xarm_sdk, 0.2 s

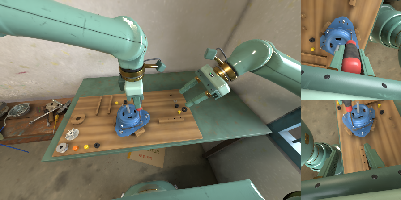R 401 -167 247, -1 71 -71, 100 1 -1, 58. L 412 12 231, 1 0 -100, -100 0 -1, 29. Base. Camera 163 -9 522, 65 -7 -75, -11 -99 0
right.set_servo_cartesian([401.2, -167.3, 247.0, -179.5, -45.2, 90.3])
right.set_gripper_position(450)
left.set_servo_cartesian([411.8, 12.5, 231.0, -179.2, -0.2, -89.8])
left.set_gripper_position(224)
base.move(0.0, 0.0, 0.0)

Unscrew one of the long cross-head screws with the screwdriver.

right.set_servo_cartesian([401.3, -167.3, 247.0, -179.6, -45.1, 90.3])
left.set_servo_cartesian([411.3, 11.4, 229.5, -179.7, 0.0, -61.8])
left.set_gripper_position(1)
base.move(-0.1, 0.0, 0.0)
